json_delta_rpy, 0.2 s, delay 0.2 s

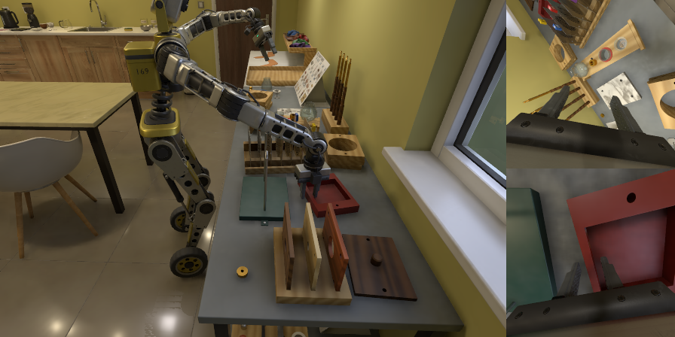R 466 -542 24, 0 0 -100, 100 -4 0, 38. L 518 149 366, 32 -48 -82, -20 81 -55, 75. Base. Camera 80 -1260 653, 20 81 -55, 97 -24 0

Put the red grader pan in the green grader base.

{"right": {"position": {"x": 0.1, "y": -0.1, "z": -0.3}}}
